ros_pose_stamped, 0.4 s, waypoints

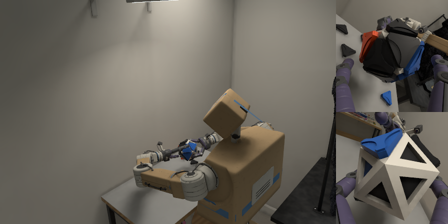R 433 -155 170, 32 94 -14, 89 -24 39, 87, tips 0 -51 146, 0 53 145. L 447 -107 178, -25 -96 -13, -65 6 75, 126, tips 0 75 146, 0 -74 147. Base. Camera -529 935 1020, 67 -64 -38, -71 -70 -5
right_pose: {position: {x: 0.4332, y: -0.1553, z: 0.1698}, orientation: {x: -0.511, y: -0.554, z: -0.600, w: 0.268}}
right_gripper: {position: 0.0867}
right_thumb: {thumb_x: 0.0000, thumb_y: -0.0505, thumb_z: 0.1456}
right_index: {index_x: 0.0000, index_y: 0.0528, index_z: 0.1453}
left_pose: {position: {x: 0.4467, y: -0.1069, z: 0.1784}, orientation: {x: 0.667, y: -0.346, z: 0.149, w: 0.642}}
left_gripper: {position: 0.1261}
left_thumb: {thumb_x: 0.0000, thumb_y: 0.0747, thumb_z: 0.1464}
left_index: {index_x: 0.0000, index_y: -0.0737, index_z: 0.1468}
base: {forward: 0.0000, left: 0.0000, turn_left: 0.000}

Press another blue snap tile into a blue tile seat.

right_pose: {position: {x: 0.4331, y: -0.1552, z: 0.1704}, orientation: {x: -0.511, y: -0.554, z: -0.600, w: 0.268}}
right_gripper: {position: 0.0720}
right_thumb: {thumb_x: 0.0000, thumb_y: -0.0236, thumb_z: 0.1443}
right_index: {index_x: 0.0000, index_y: 0.0038, index_z: 0.1349}
left_pose: {position: {x: 0.4390, y: -0.1423, z: 0.1732}, orientation: {x: 0.667, y: -0.345, z: 0.150, w: 0.643}}
left_thumb: {thumb_x: 0.0000, thumb_y: 0.0746, thumb_z: 0.1464}
left_index: {index_x: 0.0000, index_y: -0.0736, index_z: 0.1468}
base: {forward: 0.0001, left: 0.0000, turn_left: 0.000}
